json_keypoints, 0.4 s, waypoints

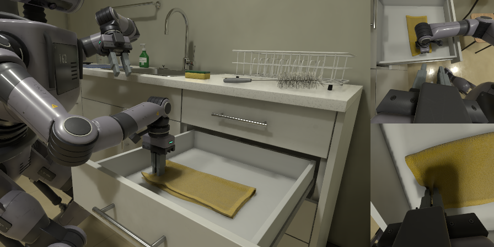R 447 -149 641, 2 0 -100, 75 -66 1, 8. L 327 -47 943, 29 -50 -82, -86 -50 0, 28. Camera 431 -877 998, 13 96 -26, 99 -12 5
{"right": {"points": [445.0, -149.7, 761.3, 436.7, -140.1, 641.2, 457.6, -158.7, 641.5]}, "left": {"points": [292.6, 12.8, 1041.4, 306.3, -59.0, 943.2, 348.0, -34.7, 943.2]}}

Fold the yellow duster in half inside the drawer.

{"right": {"points": [450.2, -155.2, 771.3, 441.9, -146.5, 651.3, 461.1, -163.6, 651.4]}, "left": {"points": [293.1, 12.5, 1041.1, 307.1, -59.4, 943.0, 348.7, -34.9, 942.9]}}
